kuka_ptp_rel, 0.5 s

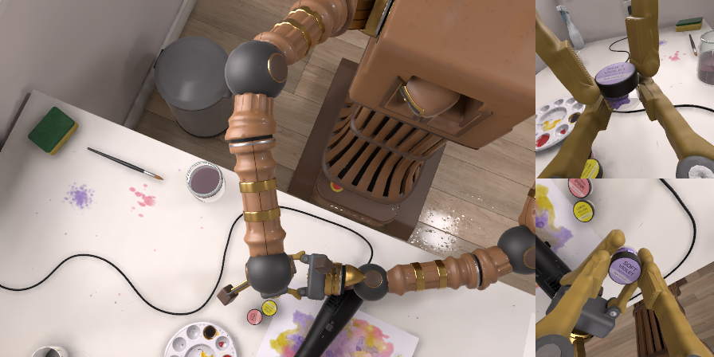R joints 126 16 40 70 -43 -73 -97, 568 -180 908, 0 -1 -100, -79 -61 0, 31. L joints 71 9 98 70 -32 -13 101, 571 -187 871, 29 -95 -8, -96 -29 0, 23. Torso joints 252. Camera 575 -179 1910, -17 -7 -98, -39 92 0

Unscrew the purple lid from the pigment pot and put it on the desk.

R: PTP_REL {A1 -2.28, A2 2.46, A3 5.85, A4 -0.15, A5 -5.10, A6 -2.68, A7 -32.64}
R: GRIP(0.5)
L: PTP_REL {A1 -0.64, A2 -1.87, A3 2.92, A4 -5.67, A5 1.04, A6 -9.63, A7 -3.27}
L: GRIP(0.0)
